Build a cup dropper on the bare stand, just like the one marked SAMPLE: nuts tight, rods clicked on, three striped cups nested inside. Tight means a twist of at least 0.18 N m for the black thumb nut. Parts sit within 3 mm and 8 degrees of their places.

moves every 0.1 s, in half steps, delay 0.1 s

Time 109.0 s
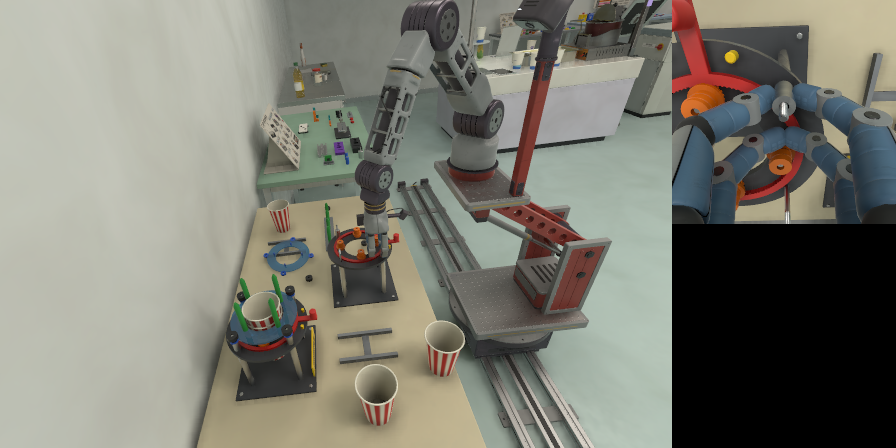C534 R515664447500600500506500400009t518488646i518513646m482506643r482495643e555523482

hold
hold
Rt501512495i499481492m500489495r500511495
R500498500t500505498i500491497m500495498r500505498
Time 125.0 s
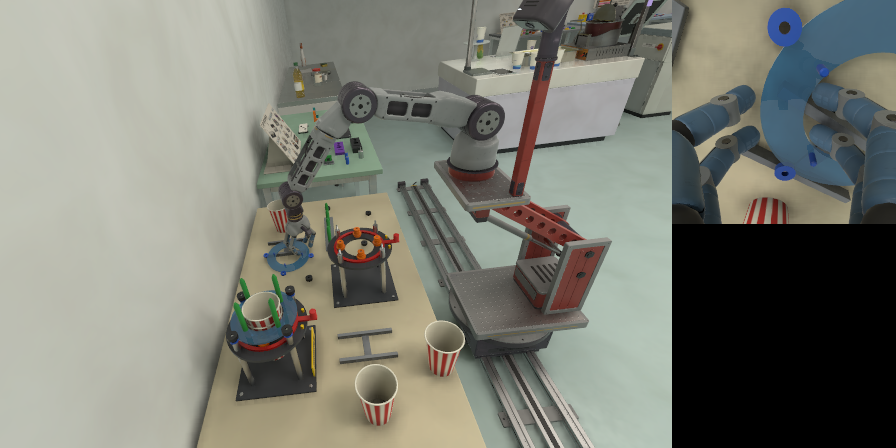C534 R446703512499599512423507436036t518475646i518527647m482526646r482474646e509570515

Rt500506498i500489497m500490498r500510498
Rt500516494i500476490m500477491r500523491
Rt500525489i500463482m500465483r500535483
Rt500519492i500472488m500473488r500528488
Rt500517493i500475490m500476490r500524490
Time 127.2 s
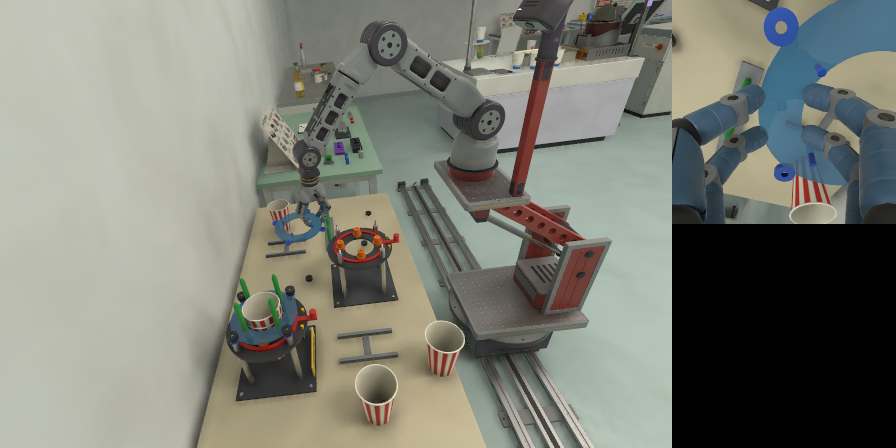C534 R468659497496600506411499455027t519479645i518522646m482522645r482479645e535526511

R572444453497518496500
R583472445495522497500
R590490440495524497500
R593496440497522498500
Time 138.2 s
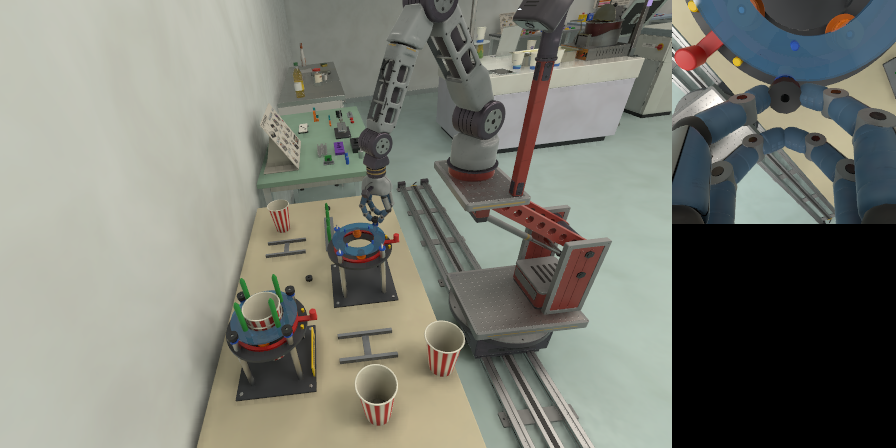C534 R520655483500600500412500548017t518485646i518518646m482505643r482495642e559509505

hold
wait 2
R500500500t500521490i500469485m500480488r500520488
R500498500t500507498i500489497m500493497r500507497
Rt500499500i500500501m500500501r500500501
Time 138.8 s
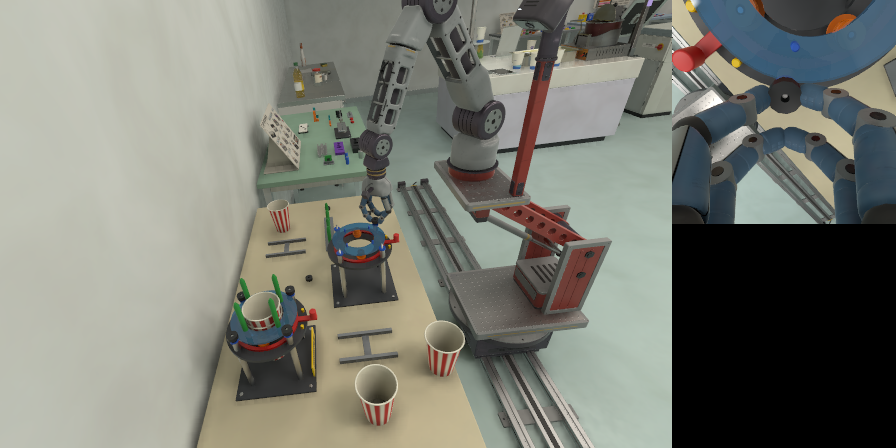C534 R520656483500600500412500548018t518484647i518518647m482505643r482495643e559509504

R501498498i500500499m500501500r500499500
R513500493t500500499i500500499
R524500490t500500499i500500499m500500499r500500499
R530500508t500497500i500499499m500502499r500498499
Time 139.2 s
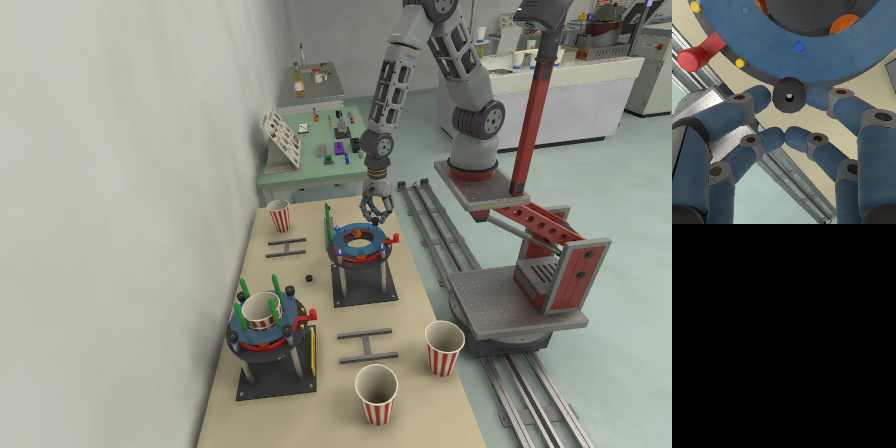C534 R522655482500600500412500548029t518483646i518527648m482507643r482493643e560509504

R524502527t500495500i500497498m500509501r500491501
R492502539i500492497m500511502r500489502
R457500531i500493498m500511503r500489503
R454500504i500498500m500507502
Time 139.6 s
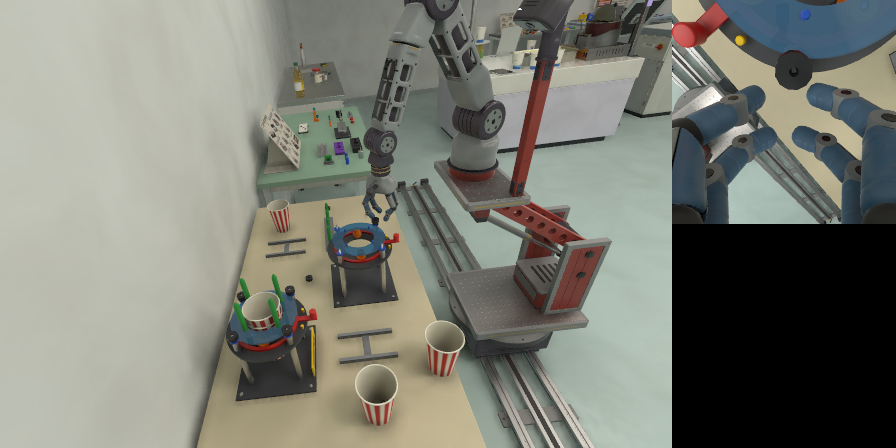C534 R520656488500600500412500548029t518478646i518523646m482517645r482483645e559508507

R468500475i500499501r500496502
R475500459t501500500i500499501m500502501
R475500454m500502501r500498501
R508500456t502510499r500499500
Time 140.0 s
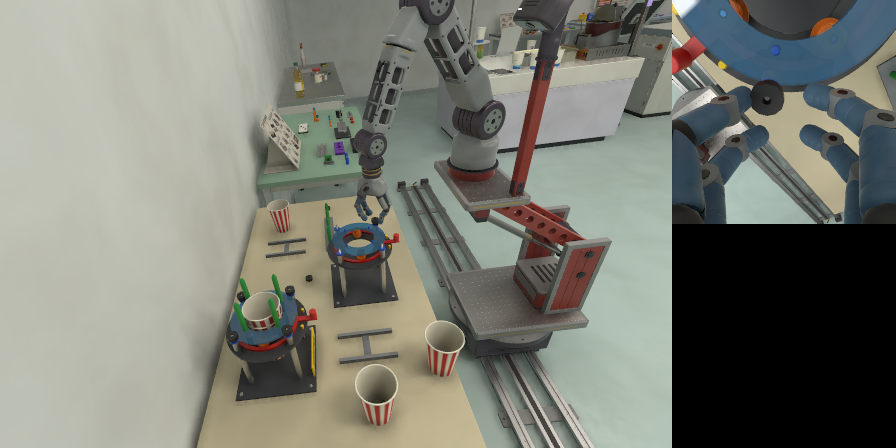C534 R515656482500600500412500548034t518473647i518522647m482521647r482479647e557511504

R543500467t501508499m500501500
R547500494t500502500
R529500525t500499500
R526500544
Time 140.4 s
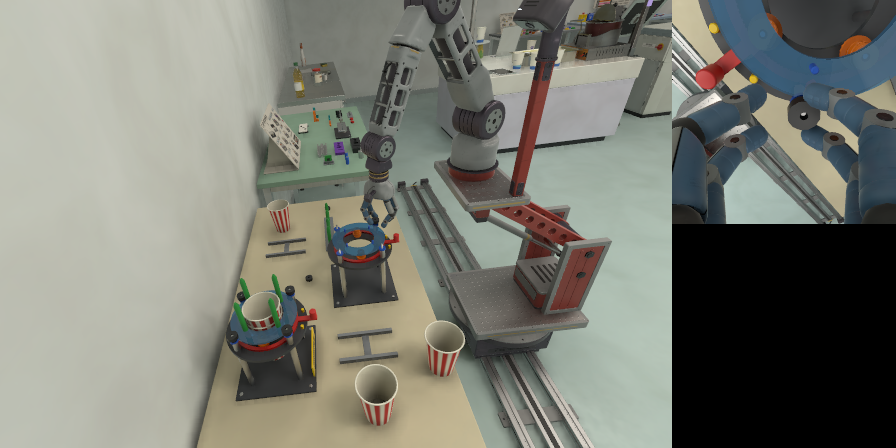C534 R521655479499600500412499548033t519479647i518528648m482522647r482478647e560509503

R526502549i500493498
R493502542i500488497
R458500534i500489497
R453500506i500497500
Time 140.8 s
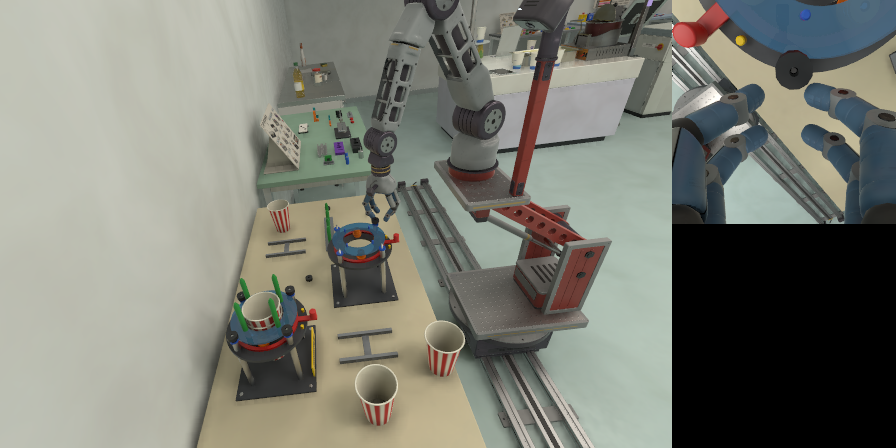C534 R521656488500600500412500548027t519478647i518521646m482522647r482478647e559508507

R468498475i500501501
R476500457
R476500452t501505499
R505500457t501509498
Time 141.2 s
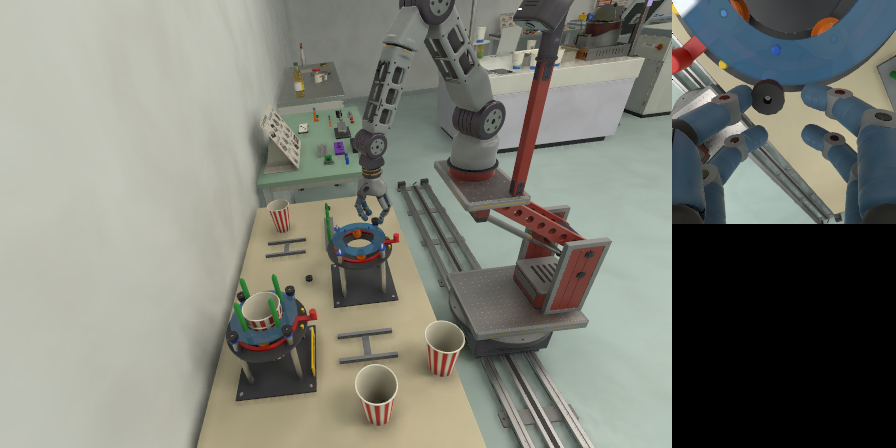C534 R515656482500600500412500548032t519474648i518521647m482522647r482478647e557511504

R541500468t500507498
R547500494t500501500
R532500525
R527500542
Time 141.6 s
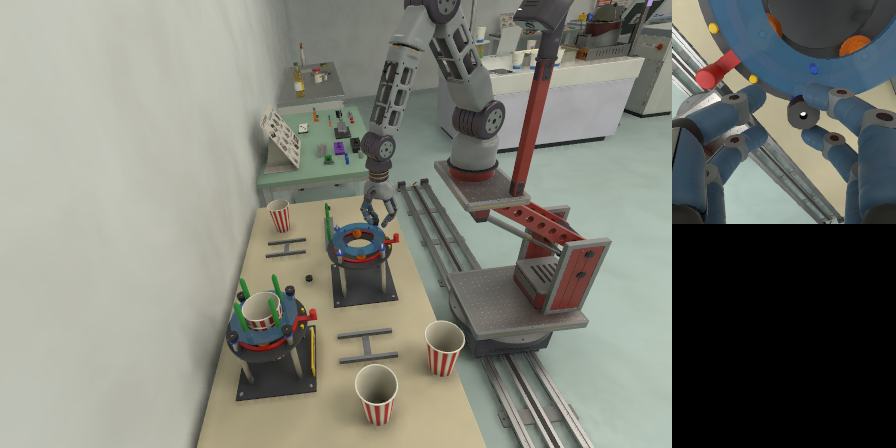C534 R521655479499600500412499548034t519479646i518528648m482522647r482478647e560509503

R526502549t500499500i500493498
R492502544i500487497
R458500534i500488497
R453500506i500497499
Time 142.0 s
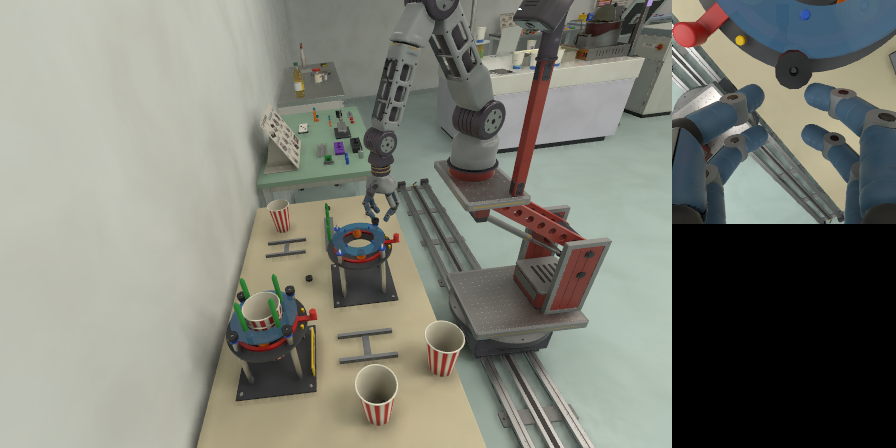C534 R521656488500600500412500548027t519478647i518521646m482522647r482478647e559508507

R468500475i500501501
R475500459
R476500452t501505499
R506500456t501510498i500501500
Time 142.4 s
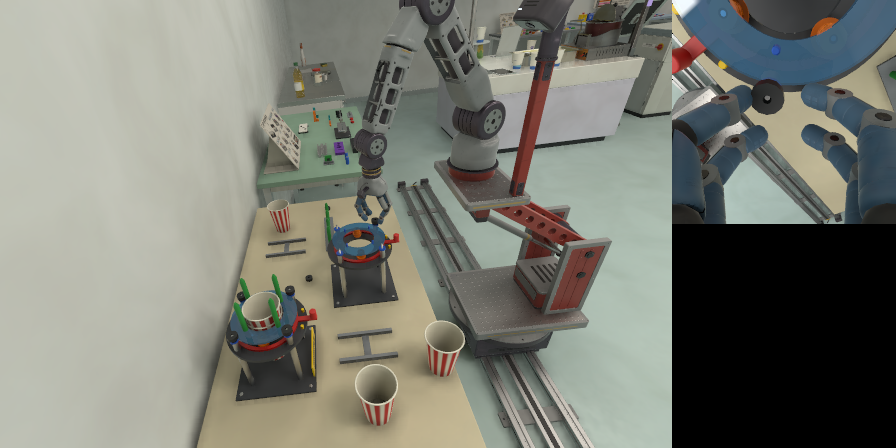C534 R515655482500600500412500548033t518473648i518521647m482522647r482478647e557511504

R542500466t500508498
R548500497t500501500
R531502526
R527500542
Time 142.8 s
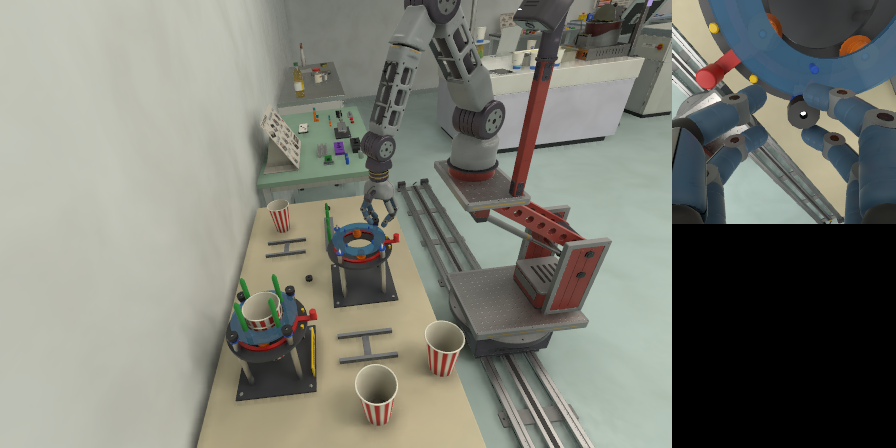C534 R521655479499600500412499548033t519479646i518528648m482522647r482478647e560509503

R526502549t500499500i500493499
R492502544i500487498
R457500533i500488497
R454500504i500497499
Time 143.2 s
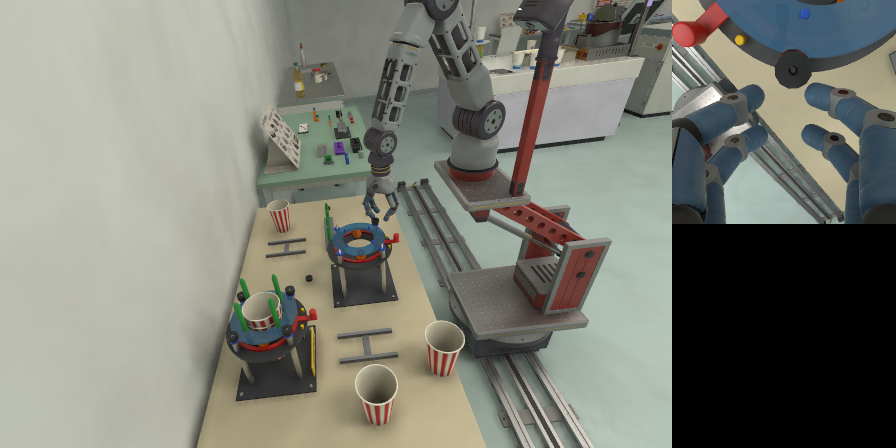C534 R520656488500600500412500548027t519478646i518521646m482522647r482478647e559508507

R468500475i500501500
R475500459
R475500454
R506500456t501510498
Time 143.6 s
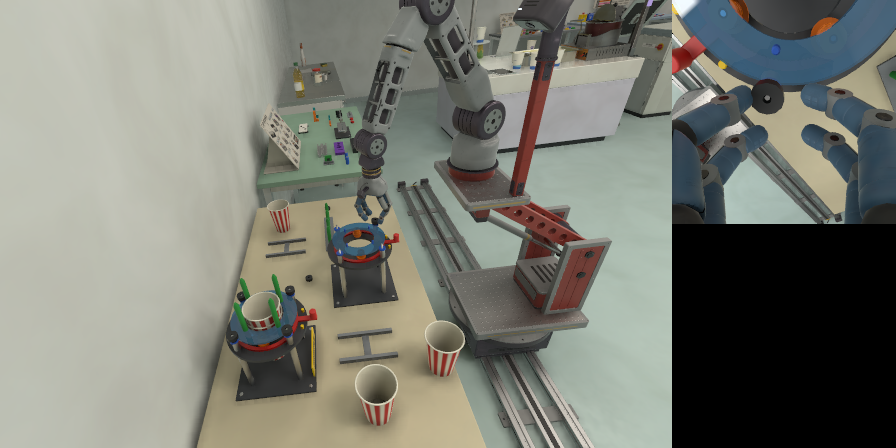C534 R515655482500600500412500548032t518473647i518521646m482522647r482478647e557511504

R542500466t501508498
R549500495t500502500
R532500525t500499500
R526500544t500498501
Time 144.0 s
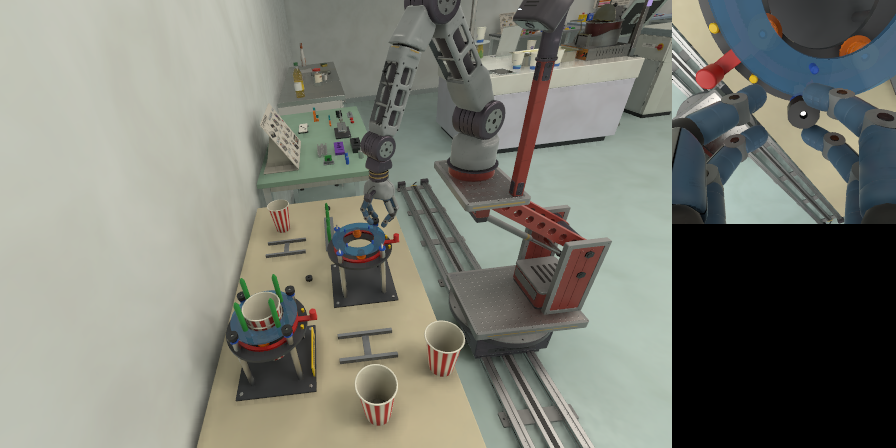C534 R521655479499600500412499548033t519479646i518528648m482522647r482478647e561509502

R526502549
R494502544i500487498
R458500534i500489498
R453500506i500497500
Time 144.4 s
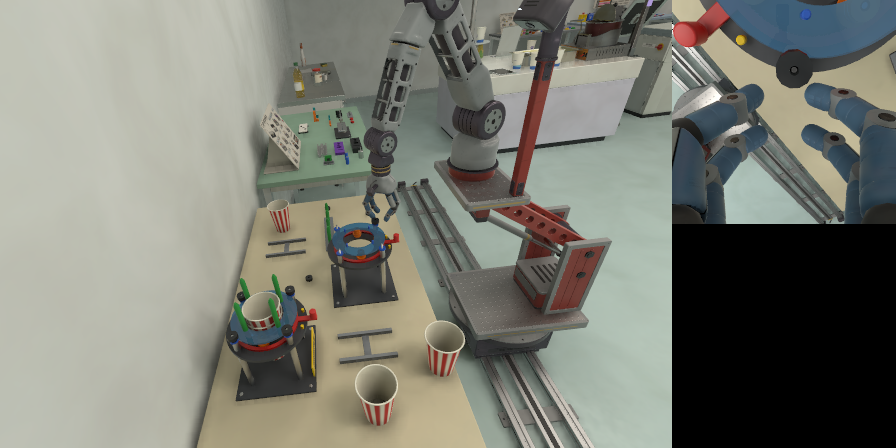C534 R521655488500600500412500548027t519478647i518521646m482522647r482478647e559508507

R467500473i500501500
R475500459
R475500454t501505499
R507500458t501510498
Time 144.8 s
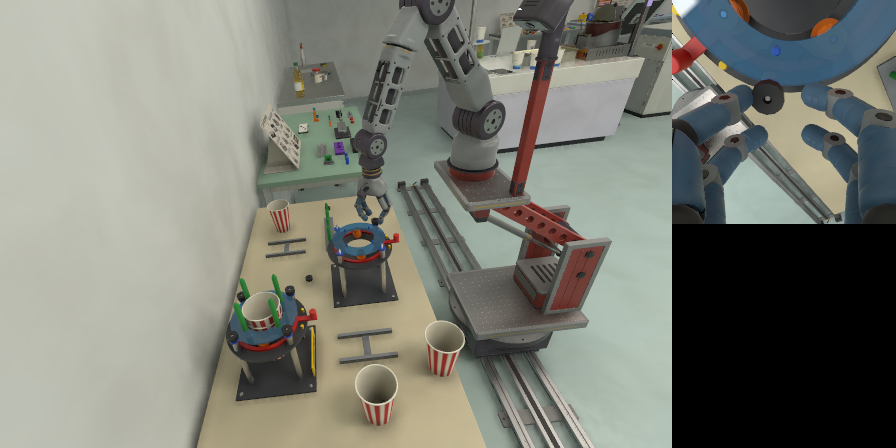C534 R515655482500600500412500548033t519473648i518521646m482522647r482478647e557511504

R542500466t500508498
R547500494t500502499
R532502525t500499500
R526500544
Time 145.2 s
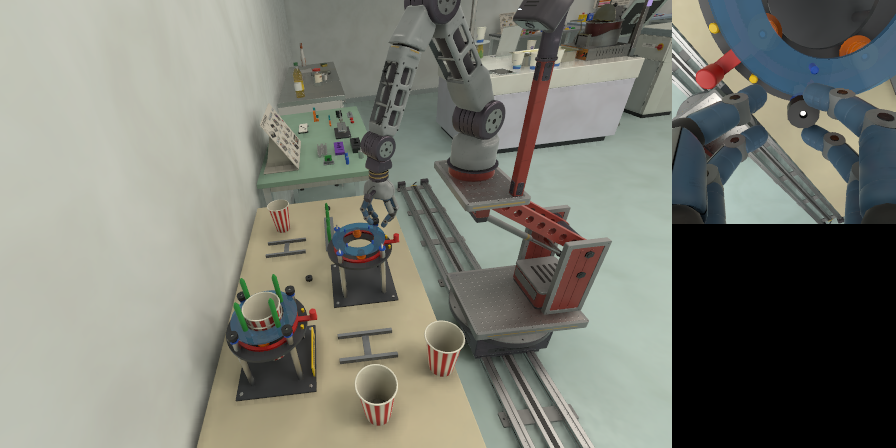C534 R521655479499600500412499548033t519480646i518528648m482522647r482478647e560509503

R526502549
R493502542i500487498
R458500534t500499500i500489498
R453500506i500497499
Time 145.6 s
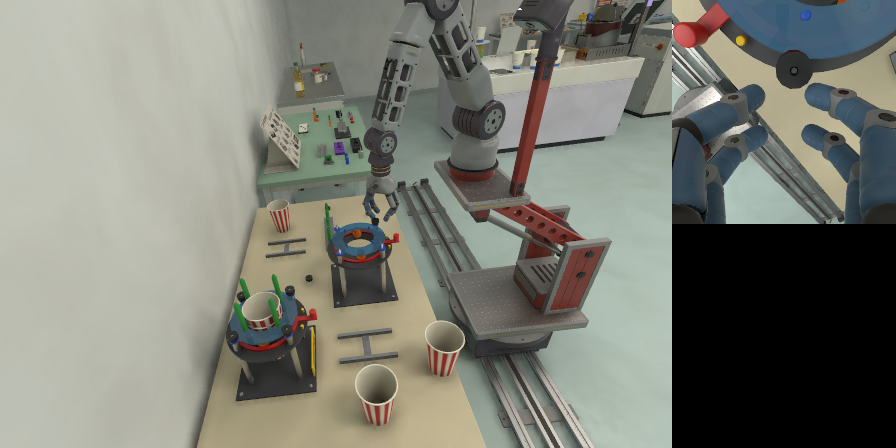C534 R521655488500600500412500548026t519479646i518521646m482522647r482478647e559508507

R468500475i500501500
R475500459
R475500454
R506500456t501510499
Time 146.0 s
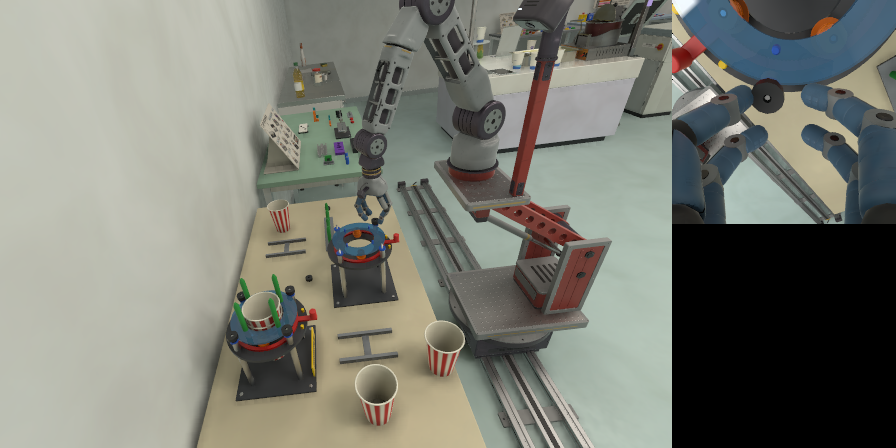C534 R515655482500600500412500548033t518473647i518521646m482522647r482478647e557511504

R542500466t500508499
R549500495t500502500
R532500525t500499500
R526500544
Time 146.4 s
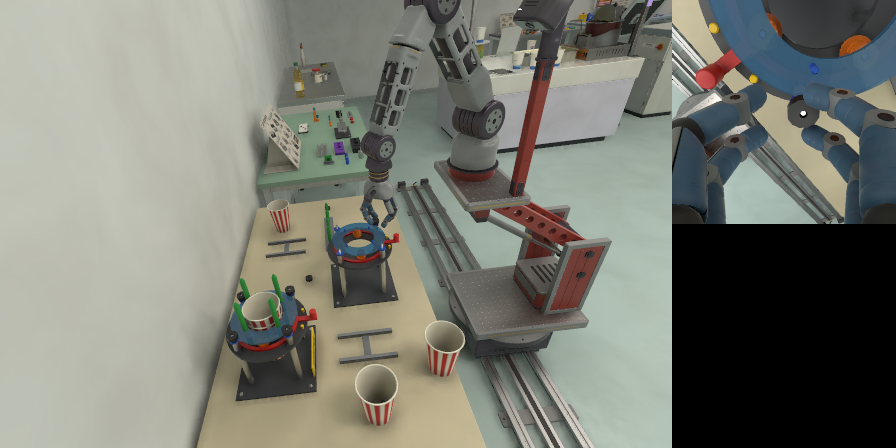C534 R521655479499600500412499548033t519479647i518529648m482522647r482478647e561509503

R529502546i500493499
R521502528i500487498
Ri500488498
R501500503i500496499
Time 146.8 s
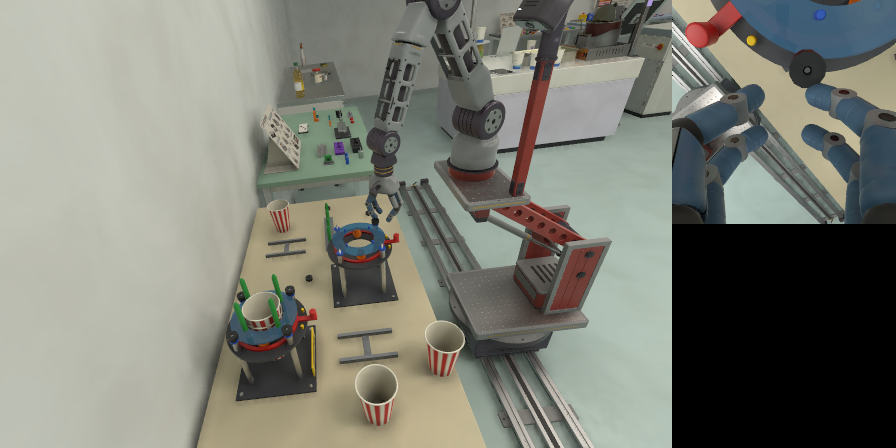C534 R526655485500600500412500548027t519478647i518521647m482522647r482478647e562507505

Ri500501500
R495500504
R473500515
R451500523
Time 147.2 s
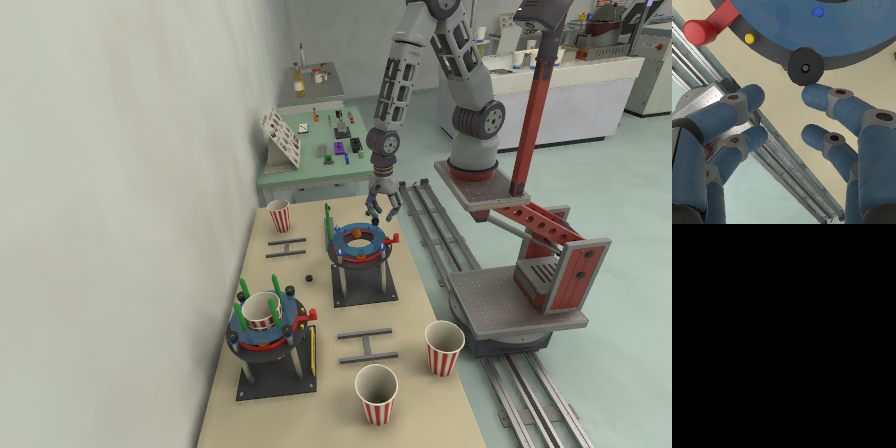C534 R524655487500600500412500548028t519478647i518522646m482522647r482478647e561508506

R452500503
R468500475
R475500459
R474500451
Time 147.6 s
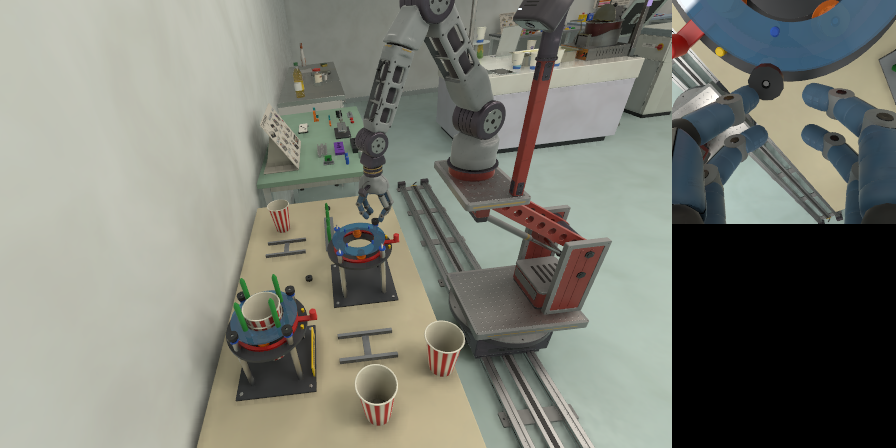C534 R517655484501600500412501548036t518470648i518522646m482522647r482478647e557510505

R506500456t501509498
R542500466t500508498
R549500495t500502500
R532500525t500499500
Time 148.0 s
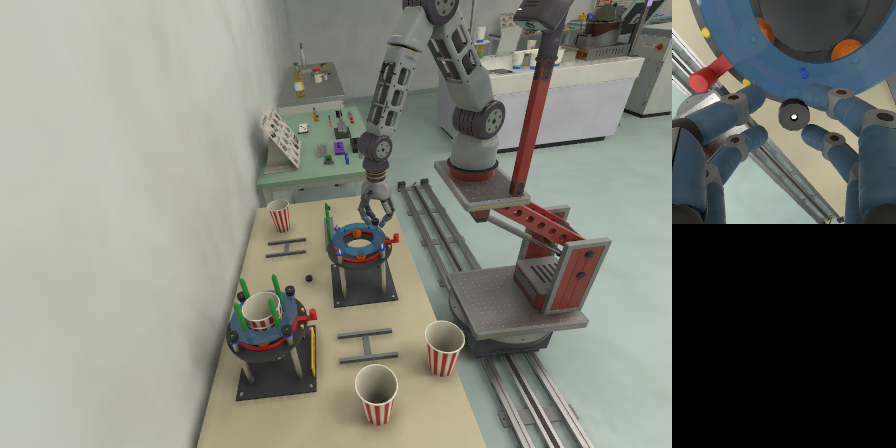C534 R521655478500600500412500548027t518480646i518523647m482522647r482478647e560510502

R524500543
R526502549t500499500i500492499
R492502544i500487498
R458500534i500489497
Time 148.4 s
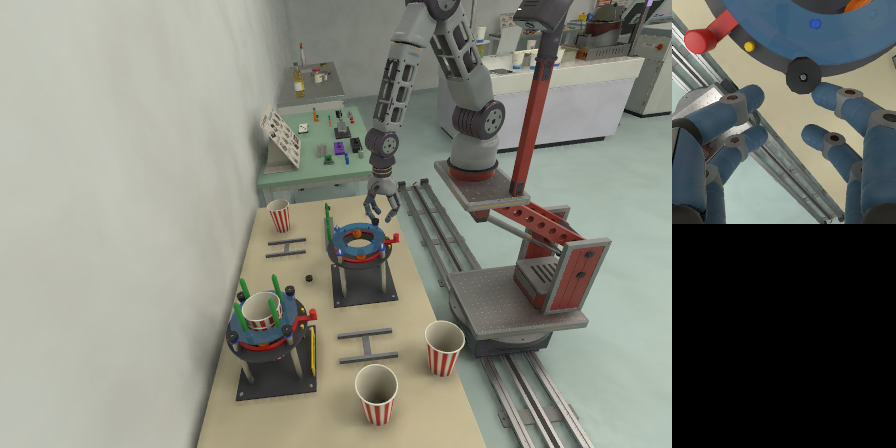C534 R524655486500600500412500548029t518478646i518523647m482522647r482478647e561508506

R453500506i500497499
R469500474i500501500
R476500457
R475500454
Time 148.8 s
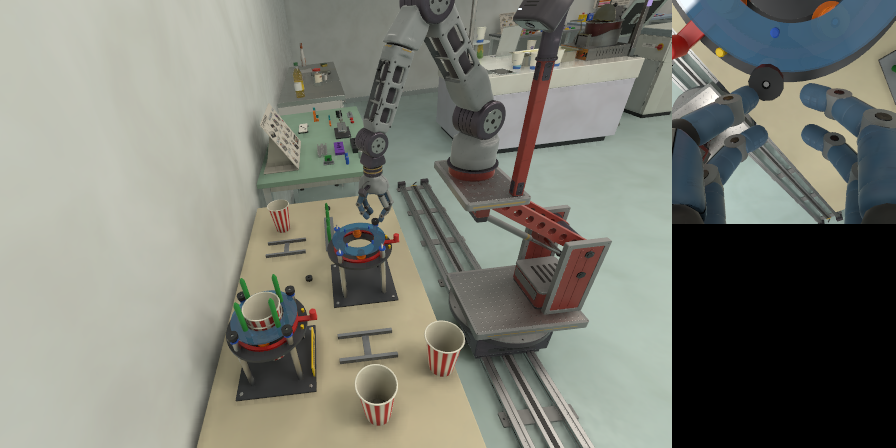C534 R517655484501600500412501548034t518471648i518521646m482522647r482478647e557510505

R507500458t501509498
R542500466t501508498
R547500494t500502500
R532502525t500499500
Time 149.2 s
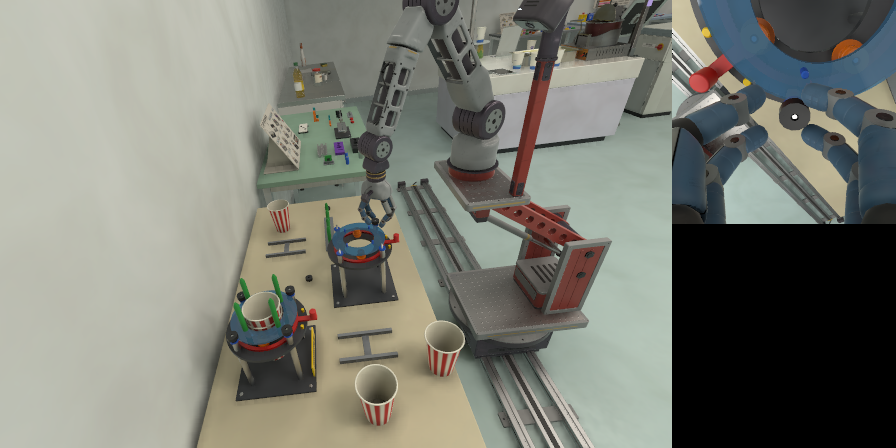C534 R521655478500600500412500548026t519480646i518522646m482522647r482478647e560510502

R526500544t500498501
R527502550
R492502544i500487498
R457500533i500490498
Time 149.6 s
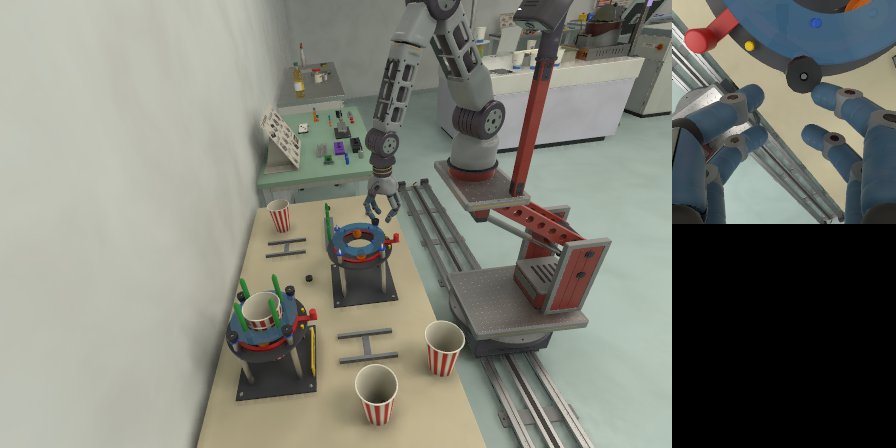C534 R524655486500600500412500548030t519478647i518523647m482522647r482478647e561508506

R453500506i500498500
R468500475
R475500459
R476500452t501505499i500501500
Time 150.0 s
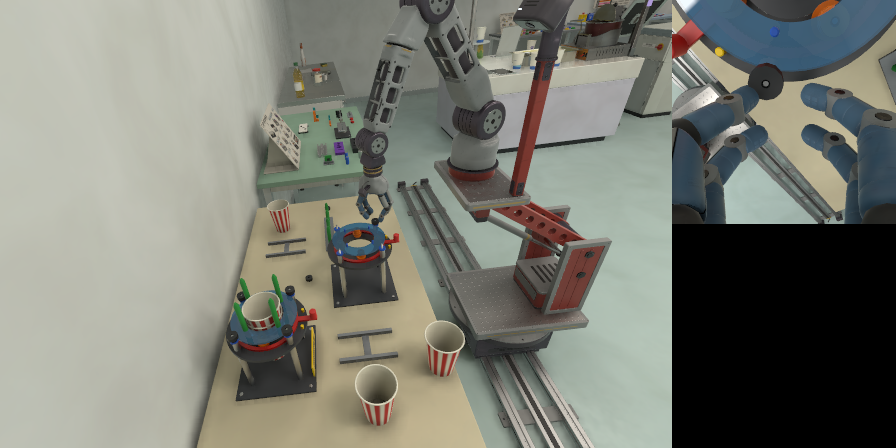C534 R517656485501600500412501548035t517470648i518521647m482522647r482478647e557510505

R505500455t501510498
R540500465t501508498
R549498495t500501499
R529500523t500499500
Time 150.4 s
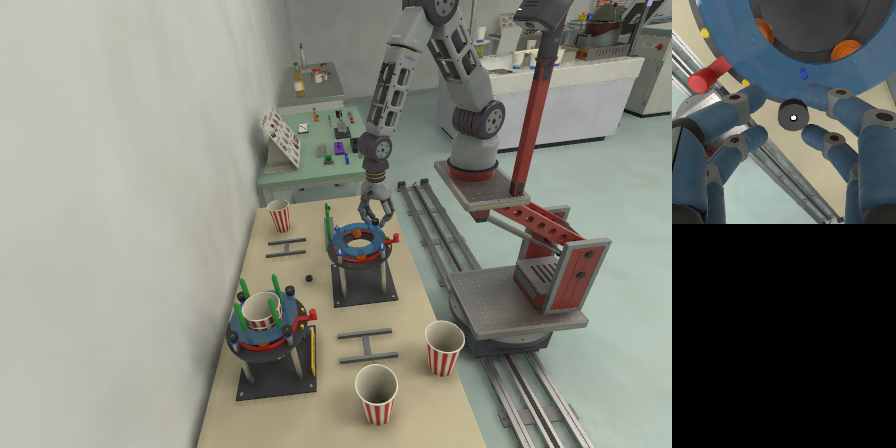C534 R521655478500600500412500548028t519480646i518523647m482522647r482478647e560509502

R502502533
R490502531
R491502520t500499500i500493499
R494500506
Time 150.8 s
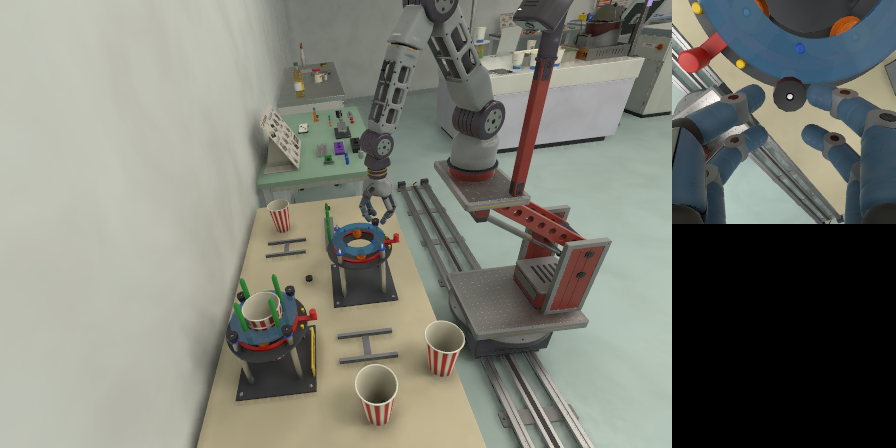C534 R520655483500600500412500548028t519479646i518523647m482522647r482478647e559509505

Ri500499500
hold
Rt500501500i500498500m500498500r500502500
R498504499500492500500t500505500i500495500m500495500r500505500
R496506500500484500500t500508500i500491500m500491500r500508500
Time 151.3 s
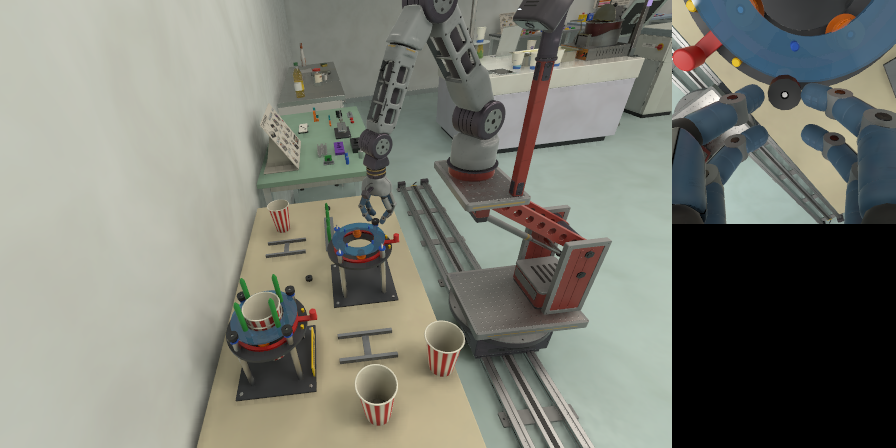C534 R520656483500600500411500546025t519480646i518520647m482520647r482480647e559509504

R496504500500486500500t500510500i500500499m500493500r500505500
Rt500499500i500501500m500495500r500505500
R500502500i500501499m500495500r500505500
Rt500511495i500482494m500487494r500514494
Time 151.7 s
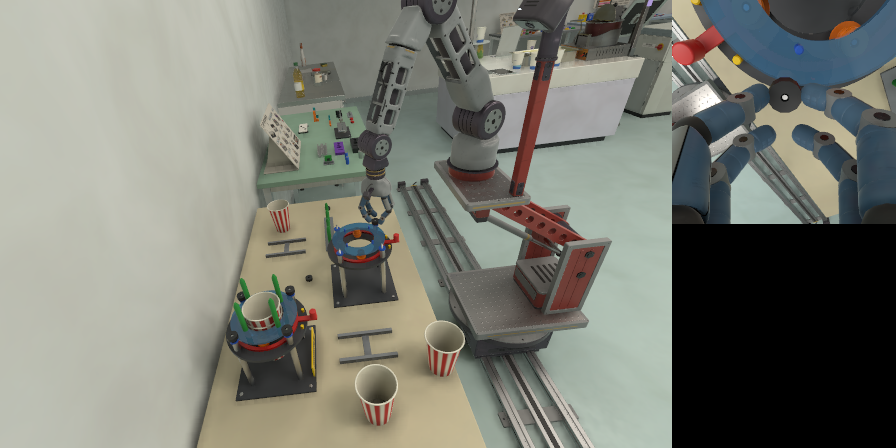C534 R519656483500600500409500541023t519481647i518521647m482513647r482487647e558510504

Rt500523491i500469486m500474486r500526486
Rt500529486i500460478m500468479r500531479
Rm500473483r500526483
Rm500474483
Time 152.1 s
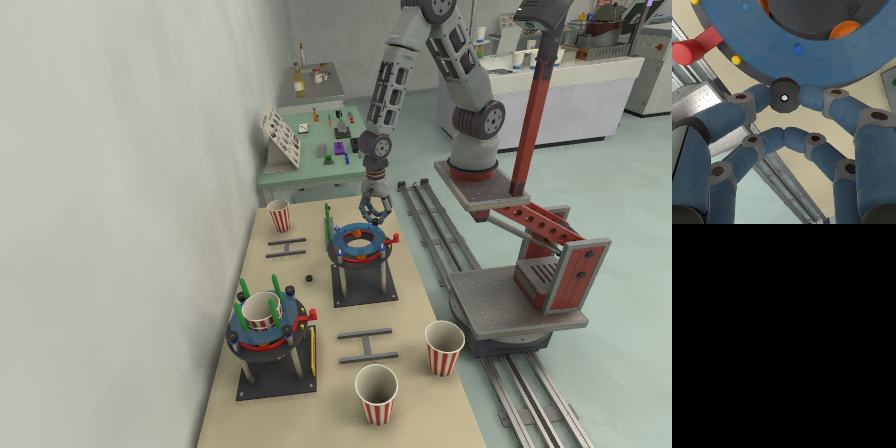C534 R519656483500600500409500541018t519484646i518518646m482505643r482495643e558510504

R500500500500502500500
R504500497500520500500i500462479
R505500496500538500500
R507500495500548500500
R506500497500548500500
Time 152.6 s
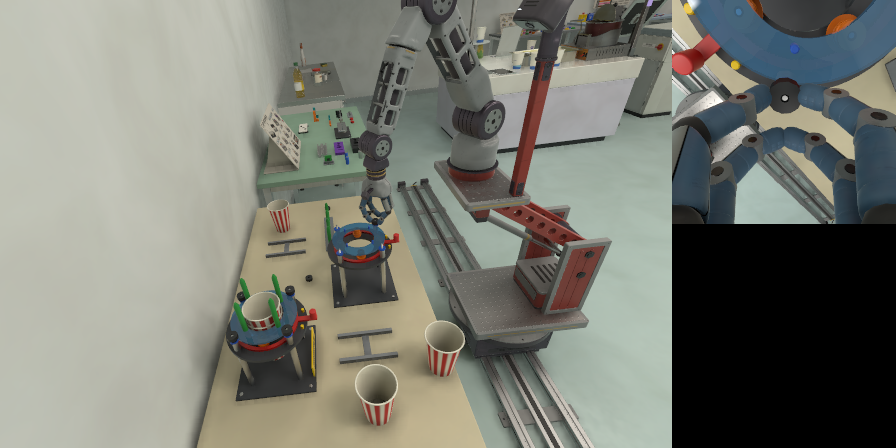C534 R520656483500600500417500556018t518484646i518518646m482505643r482495643e559510504

R504500497500532500500
hold
hold
hold
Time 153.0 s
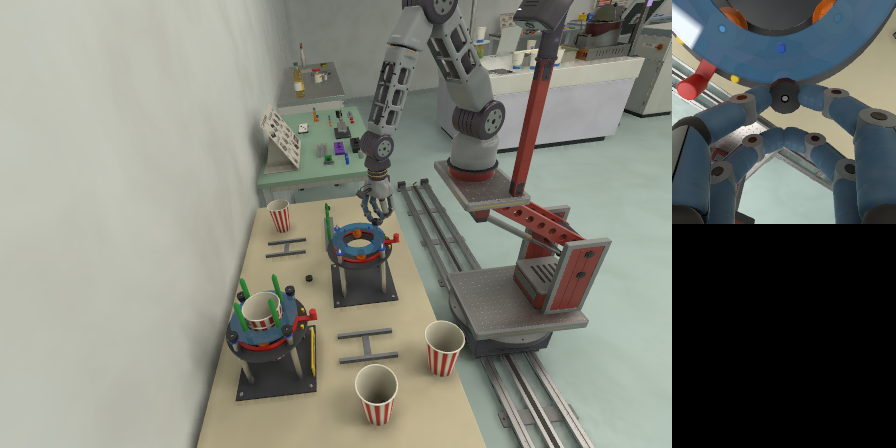C534 R521656482500600500429500571018t518485646i518518646m482505643r482495643e559510503

R503500499500522500500
R505500496500542500500
R506500494500552500500
R506500494500548500500
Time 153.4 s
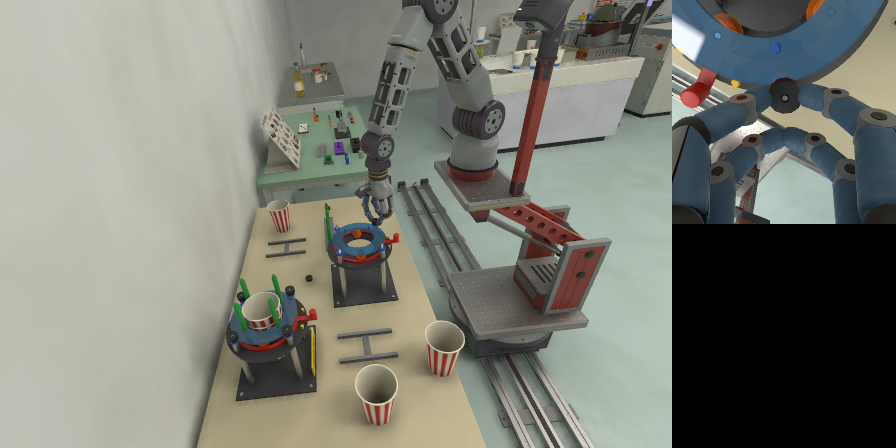C534 R521656481500600500443500582018t518485646i518518646m482505643r482495643e559509503

R505500496500532500500
hold
hold
hold
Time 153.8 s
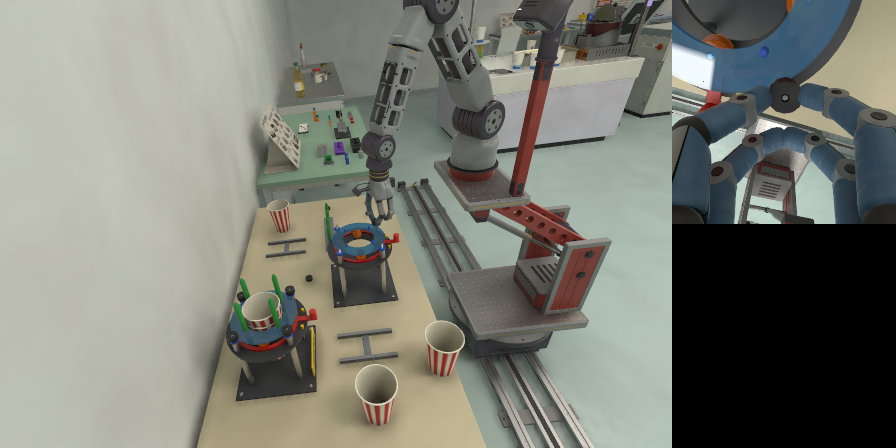C534 R521656481500600500460500591017t518485646i518518646m482505643r482495643e559509503

R501500498500518500500
R503500495500534500500
R504500493500542500500
R503500495498540499500
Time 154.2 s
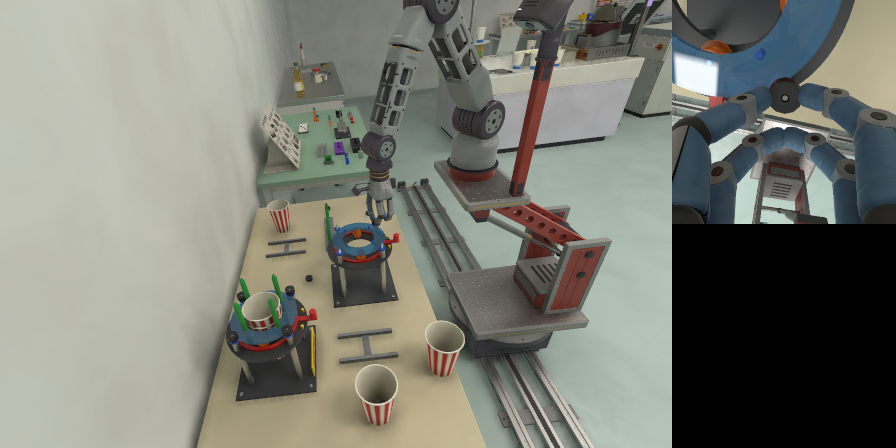C534 R522656480500600500474500596017t518485646i518518646m482505643r482495643e560510502

R502500497498528499500
hold
Ri499462479
Ri499462479
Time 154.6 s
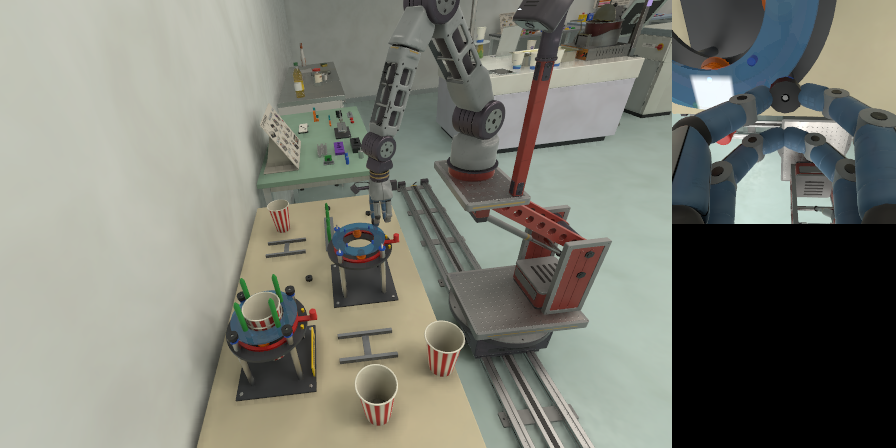C534 R522656479500600500489500599017t518485646i518518646m482505643r482495643e560510502

R502500501500502500500i498462479
R501500498500514500500i498462479
R502500497500526500500i498462479
R501500494500532500500i498462479
R501500494500530500500i498462479
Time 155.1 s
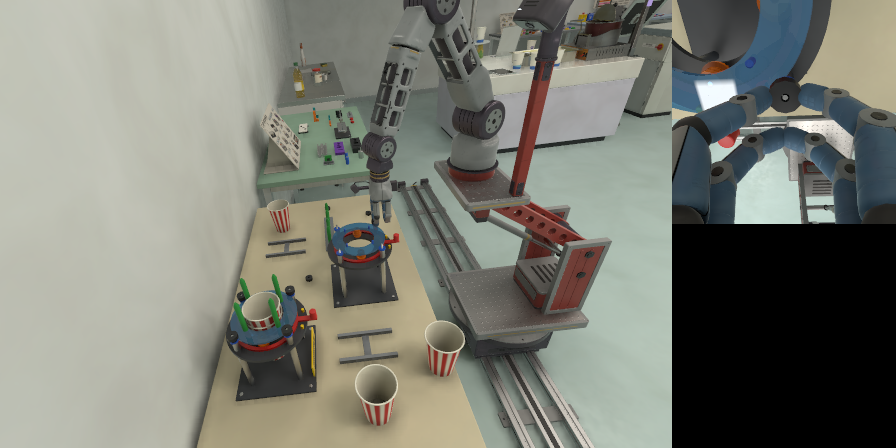C534 R522656479500600500501500600018t517485646i518518646m482505643r482495643e560510502

R502500497500520500500i498461479
Ri498461479
Ri498461479
Ri498461479
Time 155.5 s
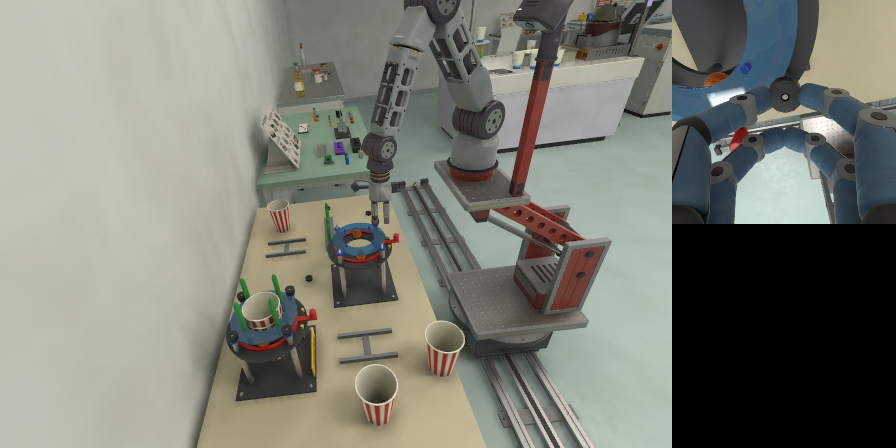C534 R522656478500600500512500599018t517485646i518518646m482505643r482495643e560510501

Rt501520490i498470485m500480488r500520488
R500498500t500507498i499489497m500493497r500507497
Rt500499500i500500501m500500501r500500501
R501498498i500501500m500501500r500499500
Rt501500499
Rt500500499i500500499m500500499r500500499
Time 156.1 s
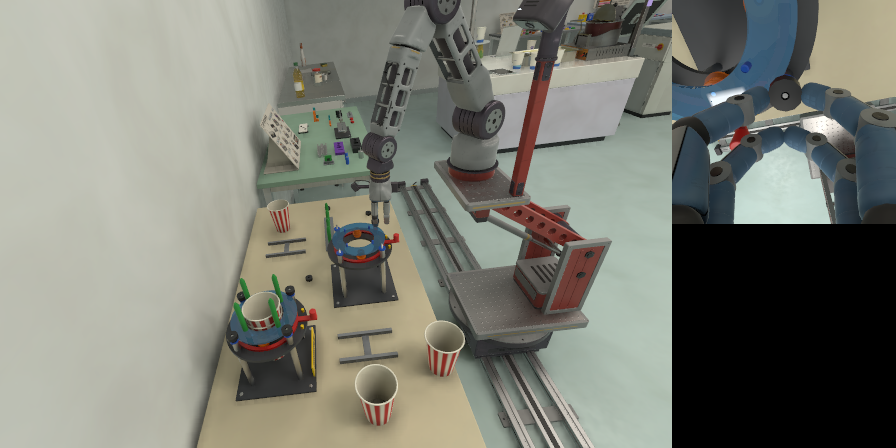C534 R522656478500600500512500599023t517483646i518521647m482507644r482492643e560510501

Rt500497499i500501499m500502499r500498499
Rt500493500i500505499m500510501r500490501
Rt501492500i500508499m500515502r500486502
Rt501496501i500506500m500514503r500487503
Ri500501500m500509502r500491502
